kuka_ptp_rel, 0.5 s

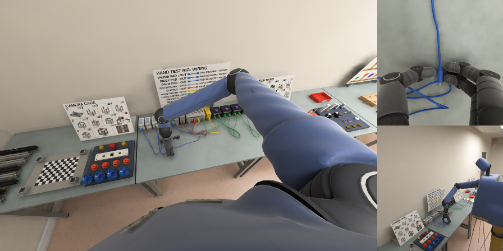R joints 76 16 -113 102 -66 -18 -7, 598 28 2, 0 0 -100, -100 -1 0, 18, tips 0 -21 158, 15 19 160, -15 19 160. Torso joints 873. Base. Head -12 52. Camera 131 -19 881, 60 -13 -79, -21 -98 0

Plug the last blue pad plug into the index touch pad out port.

PTP_REL {A1 -0.07, A2 0.15, A3 -0.06, A4 0.04, A5 0.10, A6 -0.09, A7 -0.13}
GRIP(7.0)
SET_thumb({thumb_x 0.0, thumb_y 6.2, thumb_z -0.1})
SET_index({index_x 0.0, index_y -5.7, index_z -0.2})
SET_middle({middle_x 0.0, middle_y -5.6, middle_z -0.3})
